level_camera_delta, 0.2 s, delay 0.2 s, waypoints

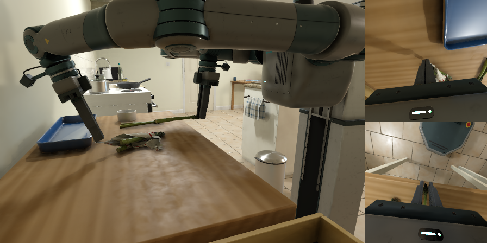R 70 182 829, -13 99 -4, 31 0 -95, 17. L -235 178 566, 33 94 10, -30 0 95, 2. Base. Camera 235, 0 24 97, 100 2 0

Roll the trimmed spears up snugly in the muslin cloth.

R450500540500501501498 L500500500501500499501
